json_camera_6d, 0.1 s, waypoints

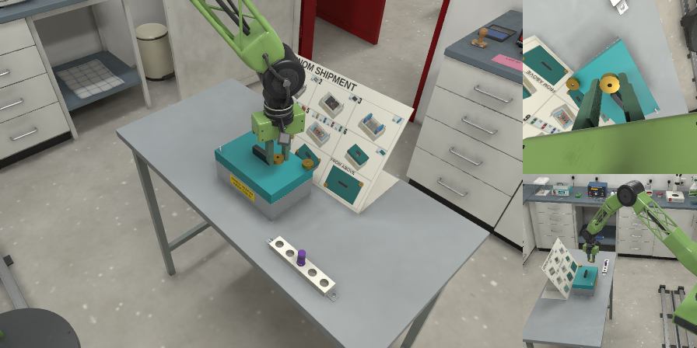R 39 -32 984, 1 73 68, -93 26 -26, 28. Base. Camera 818, -1 -73 -68
{"arm": {"position": [0.039, -0.032, 0.984], "rotation": [0.363, 0.631, -0.686, -0.932, 0.257, -0.256], "gripper": 0.028}, "base": [0.000, 0.000, 0.000]}

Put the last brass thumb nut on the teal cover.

{"arm": {"position": [0.015, -0.049, 0.992], "rotation": [0.536, 0.573, -0.620, -0.844, 0.370, -0.387], "gripper": 0.000}, "base": [0.000, 0.000, 0.001]}
